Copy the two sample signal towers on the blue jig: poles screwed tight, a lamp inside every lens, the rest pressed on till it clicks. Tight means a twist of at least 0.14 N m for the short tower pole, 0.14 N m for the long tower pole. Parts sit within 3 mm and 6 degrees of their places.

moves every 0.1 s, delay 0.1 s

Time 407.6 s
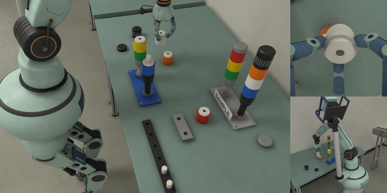C547 R518668496500600501551499586041t500471646i527517646m478513646e462552456

R497468459
R493470459
R492471459
R493472458
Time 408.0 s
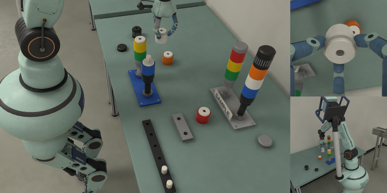C547 R516652476500600501551499586041t500471646i528517646m479513646e449541442

R492473456
R488475454
R484477454
R481479453
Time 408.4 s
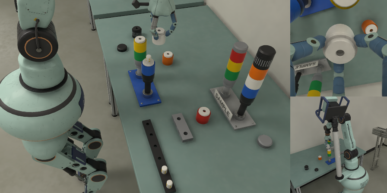C547 R512641457500600501551499586041t500471646i528517646m479513646e436536434

R479484456
R478492462
R482500472
R490508484
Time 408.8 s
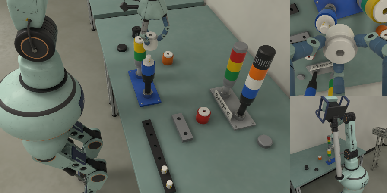C547 R503636441501600501551499586041t500471646i528516646m479513646e426534431

R497510493
Rm538479472
R500501500
R500500500499500500500
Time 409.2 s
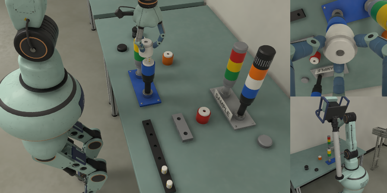C547 R501639436500600501551500586041t500472646i528516646m479513646e425534431

hold
hold
R506507496
R510514493
